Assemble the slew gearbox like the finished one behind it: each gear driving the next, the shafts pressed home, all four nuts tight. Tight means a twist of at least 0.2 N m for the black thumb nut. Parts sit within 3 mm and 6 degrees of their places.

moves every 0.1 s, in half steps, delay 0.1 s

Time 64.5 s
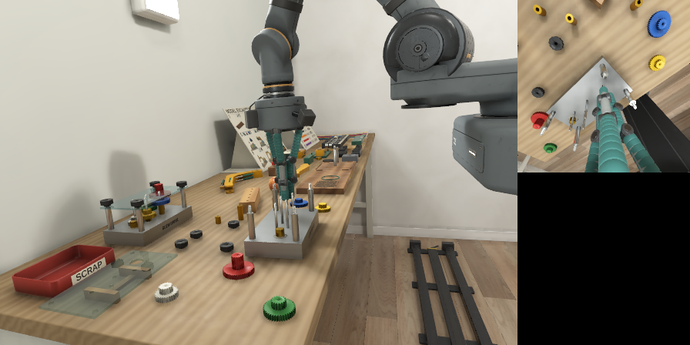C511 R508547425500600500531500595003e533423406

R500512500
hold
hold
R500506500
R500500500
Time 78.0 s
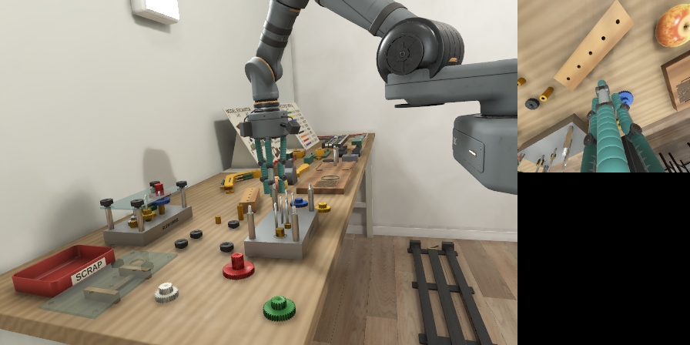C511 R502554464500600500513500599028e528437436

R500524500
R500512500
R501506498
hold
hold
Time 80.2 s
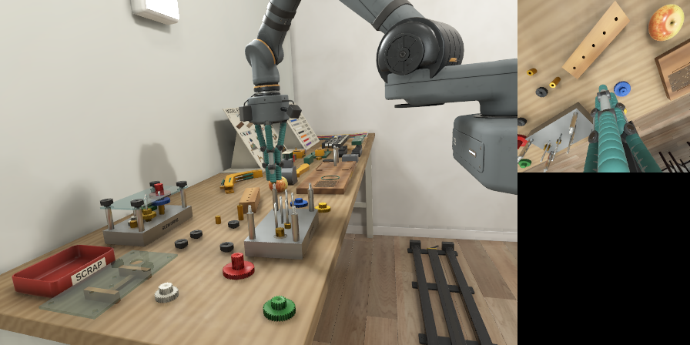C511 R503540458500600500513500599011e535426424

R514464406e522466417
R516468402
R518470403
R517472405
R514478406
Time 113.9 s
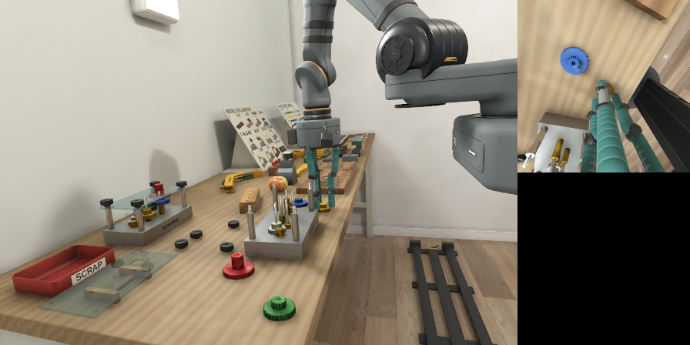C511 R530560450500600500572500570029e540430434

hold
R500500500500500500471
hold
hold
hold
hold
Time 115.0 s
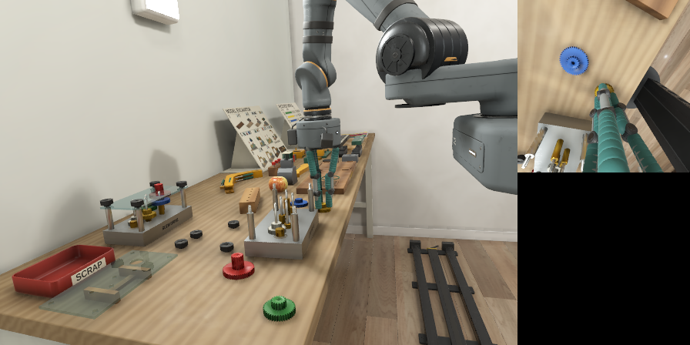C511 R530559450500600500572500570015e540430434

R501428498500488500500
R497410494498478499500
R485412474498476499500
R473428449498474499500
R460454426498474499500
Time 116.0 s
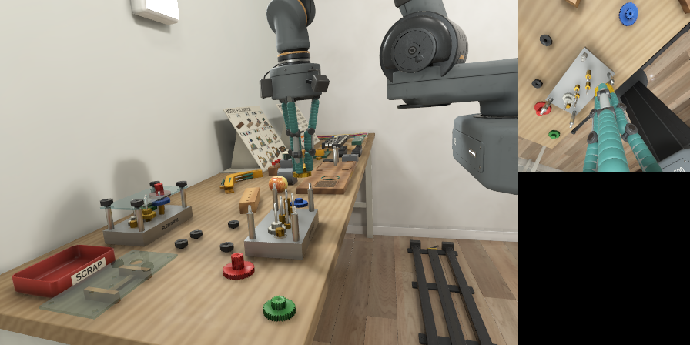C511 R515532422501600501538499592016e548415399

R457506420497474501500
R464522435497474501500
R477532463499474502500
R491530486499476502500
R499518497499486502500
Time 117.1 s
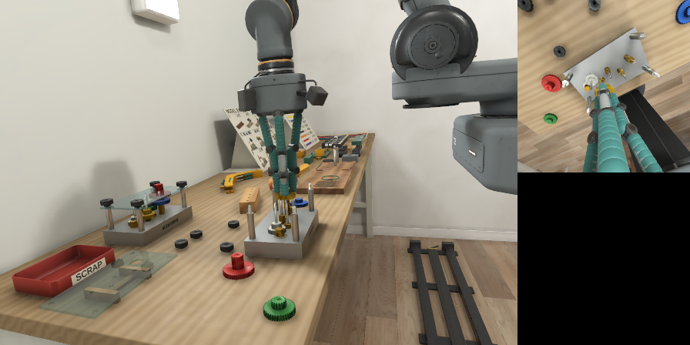C511 R506537405500600500510500600016e539417391

R500506500
R500508500
R500510500
R500508500
R500504500
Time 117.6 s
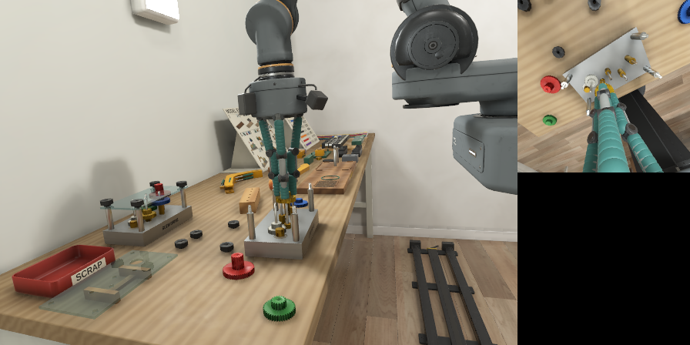C511 R506539405500600500510500599016e538418392

hold
hold
R500508500
R500516500
R500526500
R500536500
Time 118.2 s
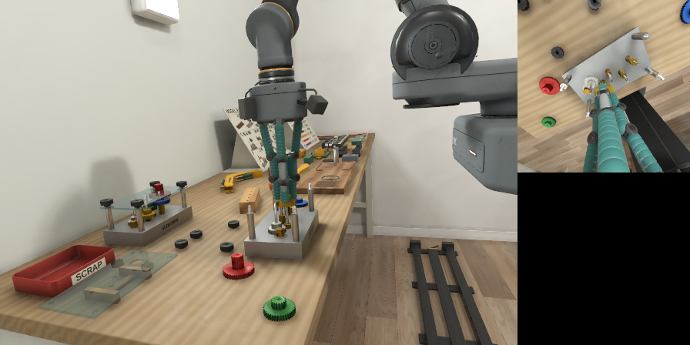C511 R506541405500600500510500599016e536419393

R500536500
R500530500
R500520500
R500512500
R500506500
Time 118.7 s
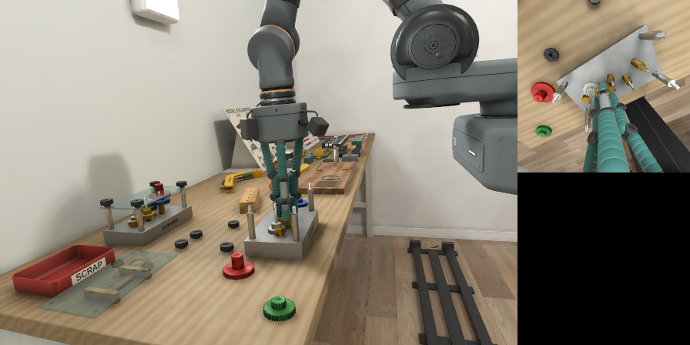C511 R506550405500600500510500600015e529423396

hold
hold
R500500500
hold
hold
hold
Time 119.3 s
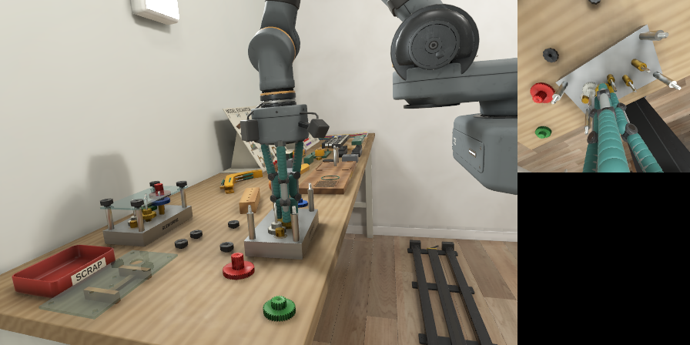C511 R506550405500600500510500600015e528423396

R500500500500500500510
R500500500500500500508
hold
hold
R500492500
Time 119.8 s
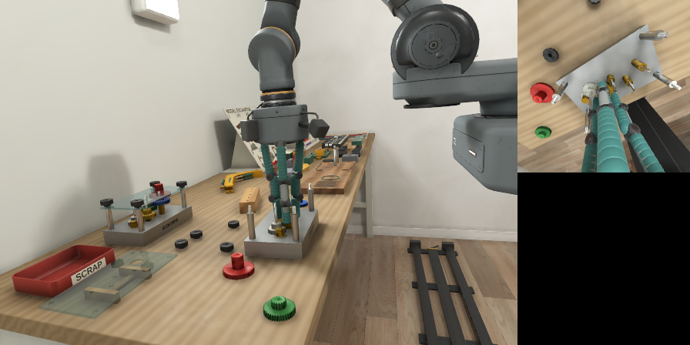C511 R506550405500600500510500600024e528423396

R500472500
R500446500
R500418500
R497412485500500500505
R493440449
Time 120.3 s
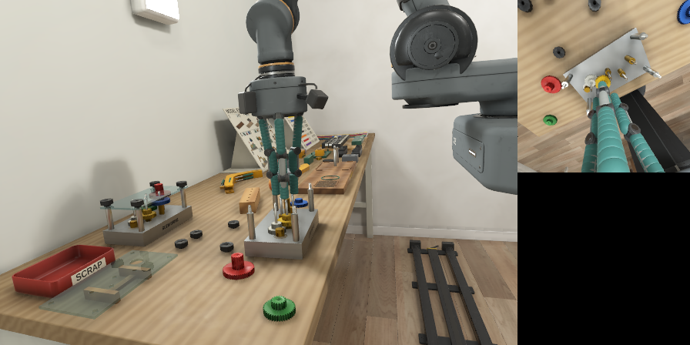C511 R506534404499600500510500599024e543416389

R488480416
R485514401
R484534398
R487540398
R487538398
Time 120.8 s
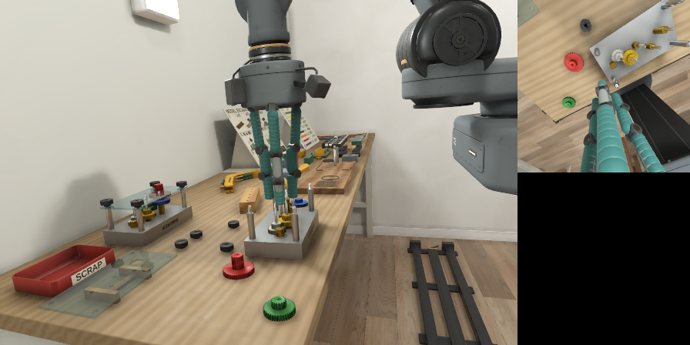C511 R503536381500600501510499599029e541416378

R485538397
R486538399
R487538407
R490538422
R493534451
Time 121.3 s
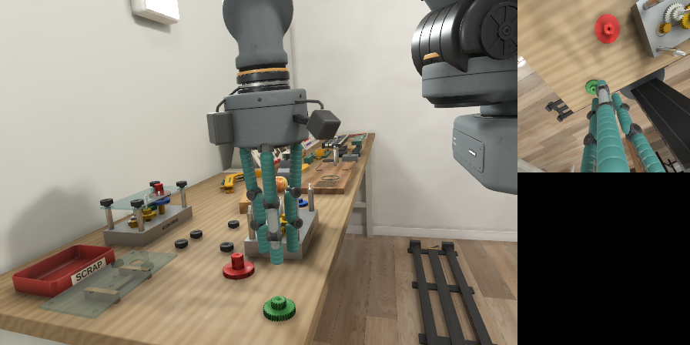C511 R500546354500600501510499599029e531422361

R496524478
R498512495
R500502500
hold
hold
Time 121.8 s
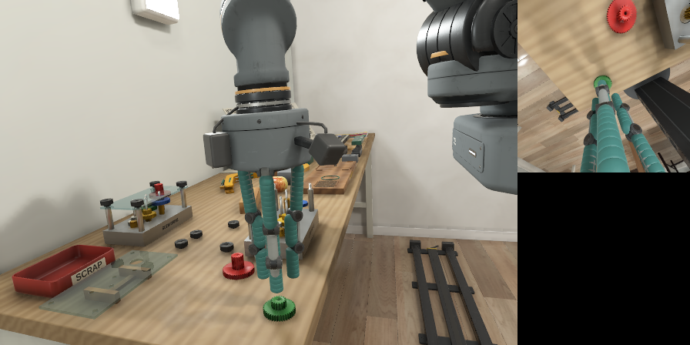C511 R499551349500600500510500599029e527426355

R499510502
R499520502
R499532502
R498536499
R500530500
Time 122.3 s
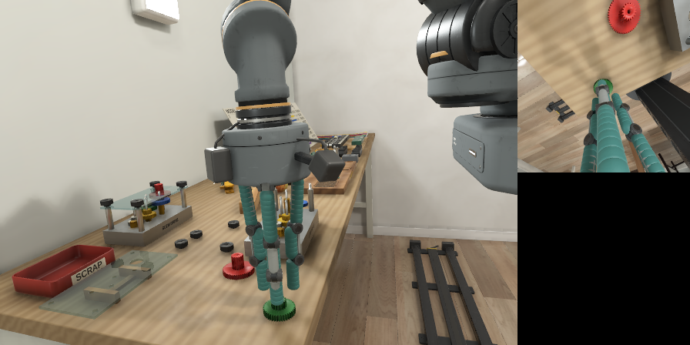C511 R499556350500600500510500599029e523428355

R500518500
R500508500
hold
hold
R500500500500500500471
hold
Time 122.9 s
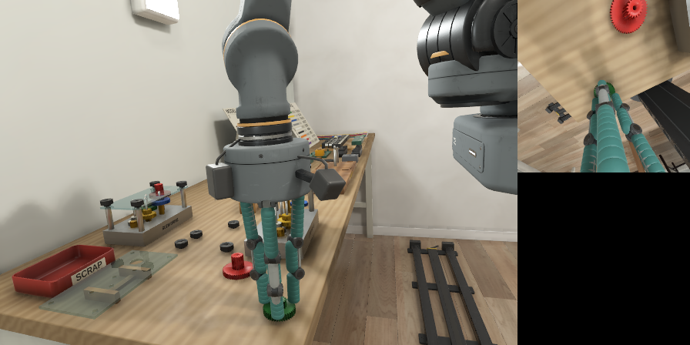C511 R499560350500600500510500599029e520431354

hold
hold
hold
hold
hold
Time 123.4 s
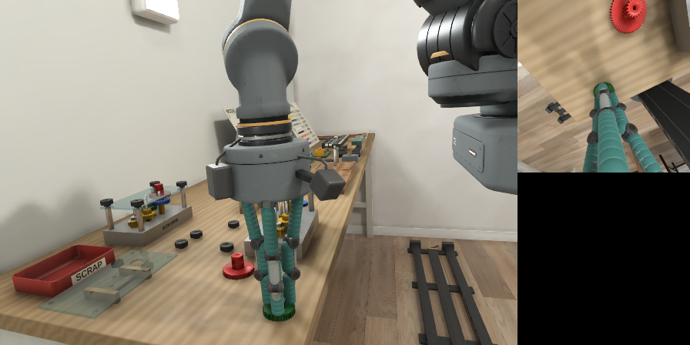C511 R499560350500600500510500599016e520431354

hold
R500480500
R501456503
R503432515500504500500
R504422531499508497500
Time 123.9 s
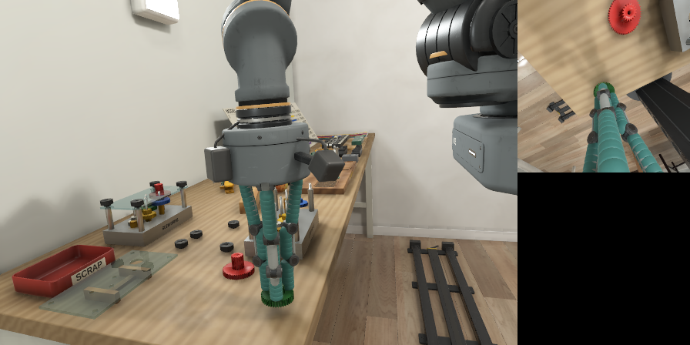C511 R499553350499600500510500599015e523428355

R507434558499510497500
R507454583501512498500
R510466596501512498500
R509470598501512498500
R509472598501512498500
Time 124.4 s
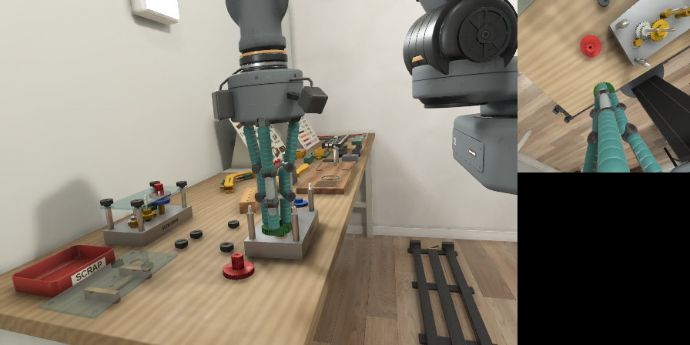C511 R500538370500600500521501598015e536419369

R509472598501512498500
R509470598500512500500
R509470598502512501500
R510472599503510499500
R509480593501510498500
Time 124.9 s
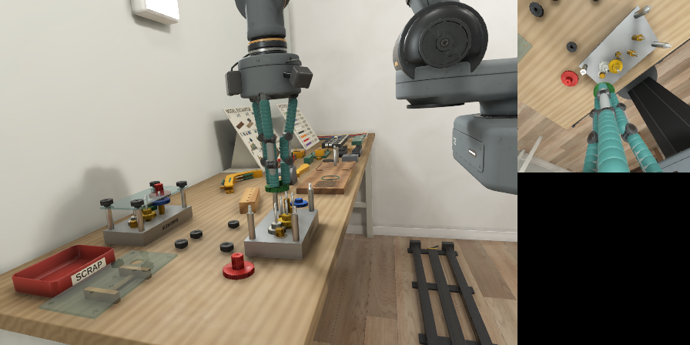C511 R503530397499600500531501595015e543416384

R508512574501512498500
R504542552501512498500
R502546526502512501500
R501534507502510501500
R501518498502506501500
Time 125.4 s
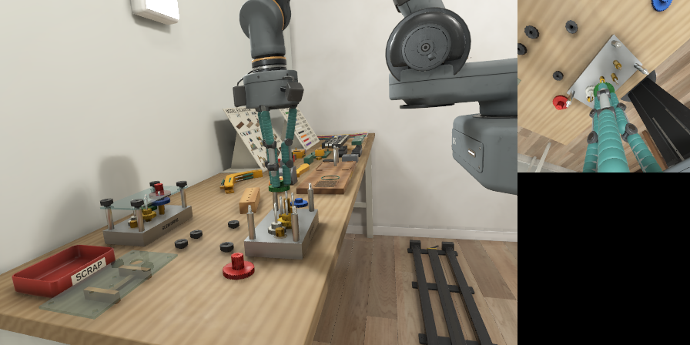C511 R504536412500600499542500591015e539418395

hold
hold
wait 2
R500502500
R500504500
R500506500
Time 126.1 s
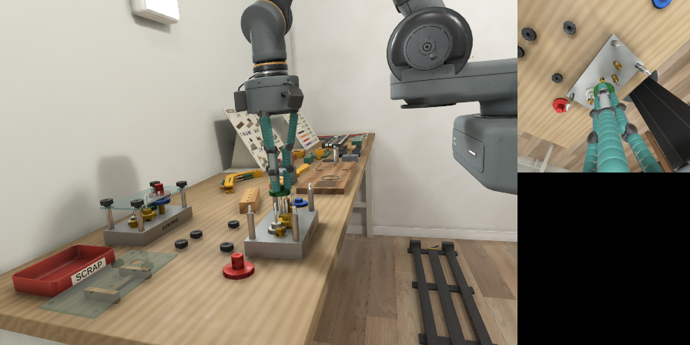C511 R504538412500600500543500590016e537418396

R500508500
R500508500
R500506500
hold
hold
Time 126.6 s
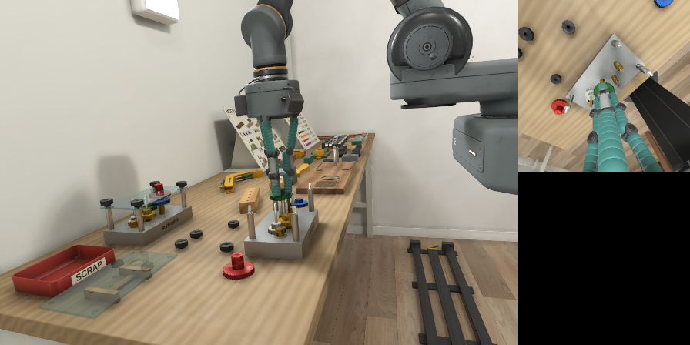C511 R504539412500600500543500590015e536419396

hold
R500506500
R500512500
R500522500
R500528500
R500528500
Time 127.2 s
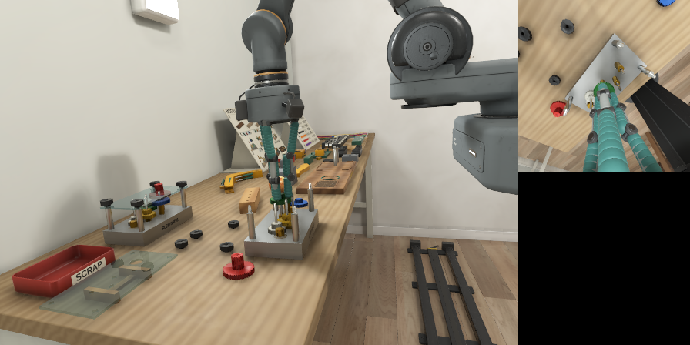C511 R504542412500600500543500590015e534420398

R500524500
R500518500
R500510500
R500504500
hold
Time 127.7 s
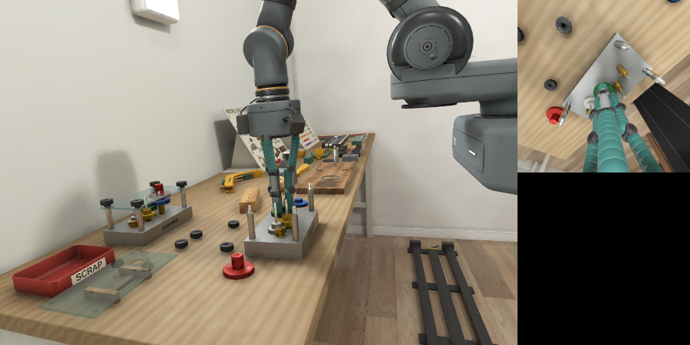C511 R504548412500600500543500590015e529423400

hold
R500500500
hold
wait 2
R500500500500500500510
R500500500500500500508
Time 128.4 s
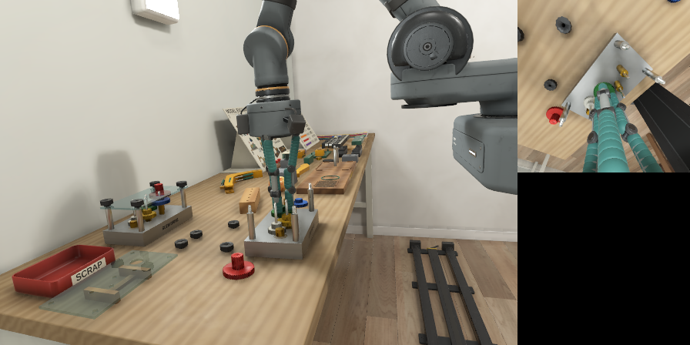C511 R504548412500600500543500590016e530423400

hold
hold
R500492500
R498474499
R499448502
